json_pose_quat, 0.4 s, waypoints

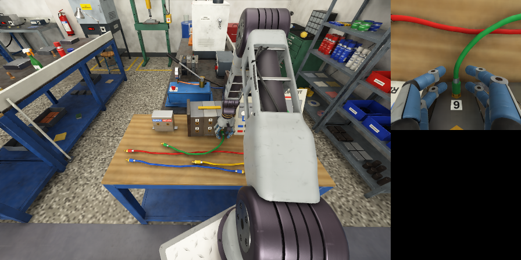R 675 -270 876, 0 0 -100, 35 94 0, 36, tips 19 -26 146, 18 26 146, -18 27 146, -18 -26 146. Base. Head -25 45. Camera 175 156 1547, 64 -30 -71, -42 -91 0
{"arm": {"position": [0.675, -0.270, 0.876], "rotation": [0.002, 0.180, 0.984, 0.000], "gripper": 0.036, "thumb": [0.019, -0.026, 0.146], "index": [0.018, 0.026, 0.146], "middle": [-0.018, 0.027, 0.146], "ring": [-0.018, -0.026, 0.146]}, "base": [0.000, 0.000, 0.000], "head": [-0.437, 0.785]}

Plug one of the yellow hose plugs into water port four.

{"arm": {"position": [0.670, -0.266, 0.888], "rotation": [0.001, 0.179, 0.984, 0.001], "gripper": 0.035, "thumb": [0.019, -0.026, 0.147], "index": [0.018, 0.025, 0.146], "middle": [-0.018, 0.026, 0.146], "ring": [-0.018, -0.027, 0.147]}, "head": [-0.439, 0.785]}
